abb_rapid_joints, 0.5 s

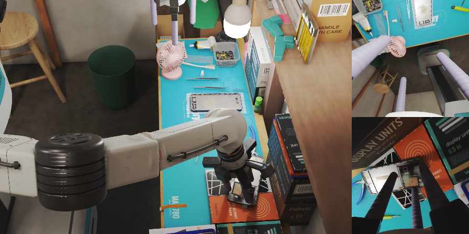R joints 108 24 49 80 82 63 -160, 752 -168 43, 26 -6 -96, 24 -96 13, 58. L joints 156 5 0 101 12 -65 19, 593 267 247, 0 0 -100, 0 -100 0, 116. Torso joints 605. Camera 566 -740 980, 2 66 -75, 100 -4 -1
T_ROB_R: MoveAbsJ [108.4,24.1,48.6,79.7,81.8,63.1,-160.3], vmax, fine, tool0;
T_ROB_R: g_MoveTo 58.4;
T_ROB_L: MoveAbsJ [156.3,5.0,0.4,100.9,11.8,-64.8,19.2], vmax, fine, tool0;
T_ROB_L: g_MoveTo 116.0;
Set_torso [605.0];

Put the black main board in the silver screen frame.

T_ROB_R: MoveAbsJ [108.2,23.9,48.6,79.6,81.8,63.1,-160.2], vmax, fine, tool0;
T_ROB_R: g_MoveTo 52.1;
